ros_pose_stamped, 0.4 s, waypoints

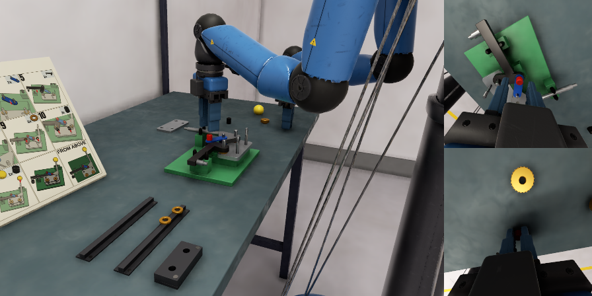R 304 -335 16, 0 0 -100, 0 -100 0, 14. L 412 46 108, 0 0 -100, 82 -57 0, 35. Base. Camera 36 794 379, 38 -85 -37, -91 -42 3
right_pose: {position: {x: 0.3045, y: -0.3348, z: 0.0157}, orientation: {x: 1.000, y: -0.002, z: 0.001, w: 0.001}}
right_gripper: {position: 0.0135}
left_pose: {position: {x: 0.4118, y: 0.0458, z: 0.1077}, orientation: {x: 0.886, y: 0.465, z: 0.000, w: 0.001}}
left_gripper: {position: 0.0346}
base: {forward: 0.0000, left: 0.0000, turn_left: 0.000}

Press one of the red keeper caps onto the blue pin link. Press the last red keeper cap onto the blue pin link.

right_pose: {position: {x: 0.3096, y: -0.3197, z: 0.0619}, orientation: {x: 1.000, y: -0.002, z: 0.001, w: 0.001}}
right_gripper: {position: 0.0003}
left_pose: {position: {x: 0.3878, y: 0.1418, z: 0.1126}, orientation: {x: 0.838, y: 0.546, z: -0.001, w: -0.002}}
base: {forward: -0.0001, left: 0.0000, turn_left: 0.000}
